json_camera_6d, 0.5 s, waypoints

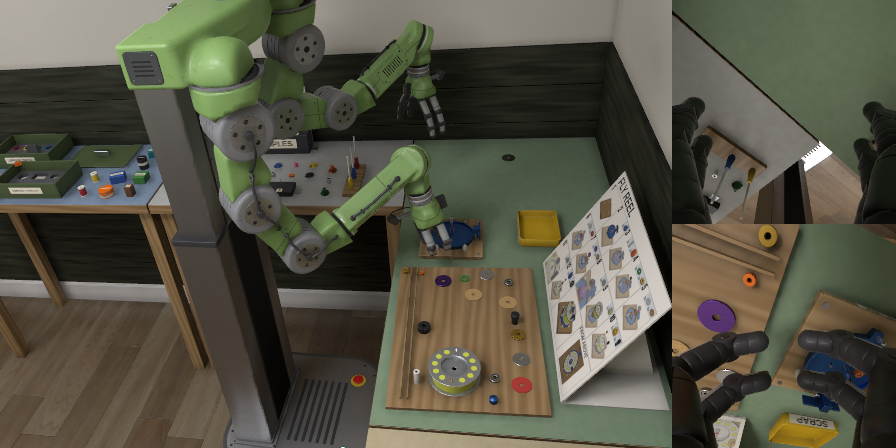R 245 52 1565, 32 74 59, -21 -55 81, 21, tips 18 -18 131, 18 18 131, -18 18 131, -18 -19 130. L 245 -293 1846, 12 81 58, 54 44 -72, 126, tips 18 74 147, 18 -74 147, -18 -74 147, -18 74 147. Base. Camera 1041, -12 -81 -58
{"right": {"position": [0.245, 0.052, 1.565], "rotation": [-0.925, 0.380, 0.017, -0.212, -0.551, 0.807], "gripper": 0.021, "thumb": [0.018, -0.018, 0.131], "index": [0.018, 0.018, 0.131], "middle": [-0.018, 0.018, 0.131], "ring": [-0.018, -0.019, 0.130]}, "left": {"position": [0.245, -0.293, 1.846], "rotation": [0.837, -0.393, 0.382, 0.535, 0.438, -0.722], "gripper": 0.126, "thumb": [0.018, 0.074, 0.147], "index": [0.018, -0.074, 0.147], "middle": [-0.018, -0.074, 0.147], "ring": [-0.018, 0.074, 0.147]}, "base": [0.000, 0.000, 0.000]}

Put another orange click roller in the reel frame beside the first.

{"right": {"position": [0.226, 0.094, 1.544], "rotation": [-0.949, 0.256, 0.186, 0.003, -0.580, 0.815], "gripper": 0.020, "thumb": [0.019, -0.017, 0.131], "index": [0.018, 0.019, 0.131], "middle": [-0.018, 0.018, 0.131], "ring": [-0.018, -0.018, 0.131]}, "left": {"position": [0.245, -0.293, 1.846], "rotation": [0.842, -0.390, 0.373, 0.528, 0.446, -0.723], "gripper": 0.126, "thumb": [0.018, 0.074, 0.147], "index": [0.018, -0.074, 0.147], "middle": [-0.018, -0.074, 0.147], "ring": [-0.018, 0.074, 0.147]}, "base": [0.000, 0.000, 0.000]}
